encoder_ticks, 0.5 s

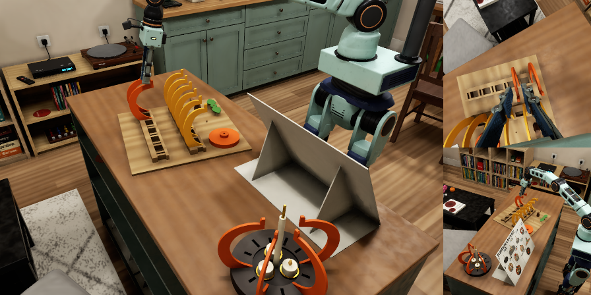R joints 30 68 -3 34 8 65 -20, 693 -375 202, 24 -5 -97, -23 -97 0, 24. Torso joints 458. Base. Camera 1101 754 716, -45 -68 -58, -84 55 0
2394,2826,2018,2433,2135,2782,1819,24,458,0,0,2048

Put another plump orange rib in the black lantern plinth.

2390,2885,2019,2389,2134,2766,1823,24,458,0,0,2048
